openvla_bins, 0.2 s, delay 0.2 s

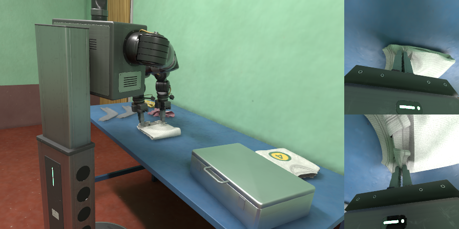R -176 49 1515, 9 95 28, 58 18 -80, 7. L -59 34 1597, -1 98 21, 58 18 -79, 3. Base. Camera 541, 8 -95 -29

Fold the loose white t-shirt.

128 127 128 134 126 132 46 128 127 128 133 127 133 47 128 128 128
